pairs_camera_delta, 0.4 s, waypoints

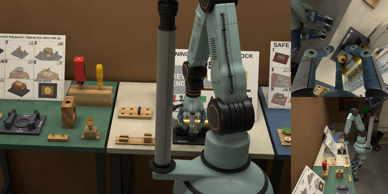R 179 124 1858, -1 89 45, 5 -45 89, 40, tips 0 -25 147, 21 12 147, -32 15 149. Base. Camera 1163, 1 -85 -53

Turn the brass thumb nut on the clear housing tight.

position x=-10 y=+3 z=-5 rotation rx=+0.8 ry=-0.1 rz=+0.1 grip=-16 thumb thumb_x=+0 thumb_y=+0 thumb_z=+0 index index_x=+0 index_y=+0 index_z=+0 middle middle_x=+22 middle_y=-10 middle_z=-7 | base forward=+0 left=+0 turn_left=+0.0
